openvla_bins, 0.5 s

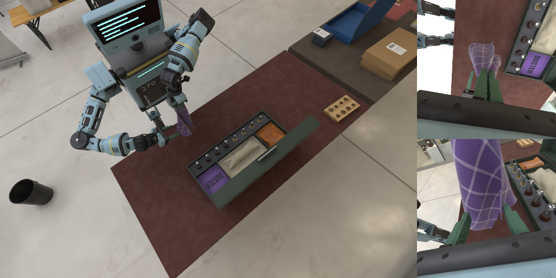R -205 -48 1176, 76 -34 55, 60 69 -41, 60. L -146 -174 1052, 9 45 89, 60 68 -41, 2. Base. Camera 2036, -9 -45 -89

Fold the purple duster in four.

138 144 124 128 128 128 140 128 128 128 128 128 128 1 128 128 128
